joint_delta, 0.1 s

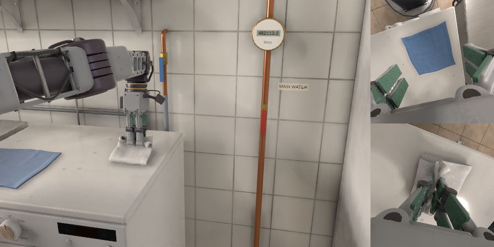R joints 88 15 -106 27 105 -91 -78, 747 -277 902, -17 -1 -98, -98 1 17, 9. L joints 105 36 -89 99 103 -98 65, 539 94 1115, 0 0 -100, 0 100 0, 112. Torso joints 336. Camera -246 -675 1321, 92 22 -33, 23 -97 -1

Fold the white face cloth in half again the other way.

R496502500505492520503499
